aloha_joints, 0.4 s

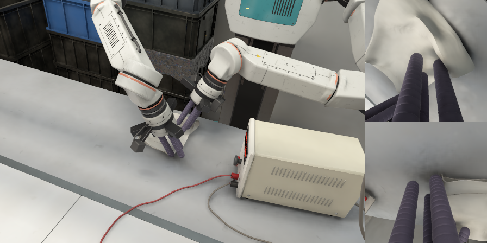R joints 80 39 84 85 -48 -84 -145, 612 -112 20, -20 36 -91, 45 -80 -41, 20. L joints 60 21 98 110 -106 -87 162, 503 -134 23, 25 -36 -90, -71 57 -42, 19. Torso joints 685. Camera 1152 67 569, -75 -24 -62, -36 93 8
[1.045, 0.359, 1.708, 1.915, -1.842, -1.522, 2.826, 0.17, 1.396, 0.686, 1.466, 1.476, -0.844, -1.467, -2.537, 0.17, 0.685]

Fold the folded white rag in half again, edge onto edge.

[1.052, 0.361, 1.707, 1.922, -1.830, -1.528, 2.835, 0.17, 1.401, 0.689, 1.464, 1.482, -0.839, -1.470, -2.535, 0.18, 0.685]
